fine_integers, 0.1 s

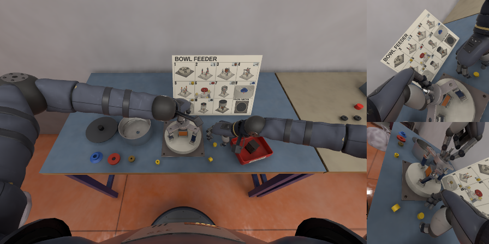R 460 -152 43, 0 0 -100, 57 82 0, 40, tips 15 19 124, 24 74 125, 6 74 125, -10 40 66, -22 39 59. L 501 0 156, 6 1 -100, -90 43 -5, 6, tips 16 -34 124, 23 -55 125, 7 -56 125, -10 -43 56, -22 -42 51. Base. Head 0 55. Camera 123 0 677, 57 0 -82, 0 -100 0
45987,-15186,4272,-9394,-29964,5,4043,1483,1877,12421,2398,7398,12535,601,7443,12517,-974,3976,6629,-2165,3936,5925,50091,23,15588,-16503,26090,-380,644,1588,-3428,12380,2336,-5494,12550,691,-5649,12546,-1019,-4325,5591,-2190,-4185,5108,0,0,0,-9,9590

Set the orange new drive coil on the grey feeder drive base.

45901,-15294,2356,-9395,-29956,21,3232,1482,2299,12419,2398,6980,12534,602,7032,12516,-975,3980,6643,-2149,3935,5929,49994,103,14672,-16684,26117,-417,0,1807,-5328,11680,2065,-4245,12011,626,-4804,12129,-1023,-4295,5572,-2135,-4146,5109,-9,0,-3,-9,9583
